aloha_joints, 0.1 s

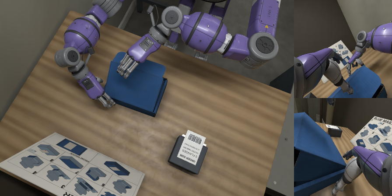R joints 89 32 -30 52 82 -83 -41, 634 -229 867, -18 22 -96, 66 75 5, 96, tips 15 -12 123, 24 106 124, 6 107 125, -10 40 66. L joints 119 13 -84 108 34 -74 82, 537 -147 1018, 30 -26 -92, -87 31 -38, 90, tips 15 6 125, 21 -100 126, 4 -99 126, -12 -100 122. Torso joints 368. Base. Camera 850 54 1792, -27 -12 -96, -38 92 -1
[2.083, 0.234, -1.464, 1.888, 0.599, -1.293, 1.428, 0.94, 0.015, 0.006, 0.125, 0.021, -0.100, 0.126, 0.004, -0.099, 0.126, -0.012, -0.100, 0.122, 1.560, 0.553, -0.531, 0.910, 1.424, -1.451, -0.709, 1.00, 0.015, -0.012, 0.123, 0.024, 0.106, 0.124, 0.006, 0.107, 0.125, -0.010, 0.040, 0.066, 0.368, 0.000, 0.000, 0.000]

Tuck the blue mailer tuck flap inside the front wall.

[2.086, 0.237, -1.472, 1.893, 0.597, -1.289, 1.436, 0.94, 0.015, 0.005, 0.125, 0.021, -0.099, 0.126, 0.004, -0.099, 0.126, -0.012, -0.100, 0.122, 1.556, 0.557, -0.530, 0.920, 1.425, -1.452, -0.705, 0.99, 0.015, -0.012, 0.123, 0.024, 0.106, 0.124, 0.006, 0.106, 0.125, -0.010, 0.040, 0.066, 0.367, 0.000, 0.000, 0.000]
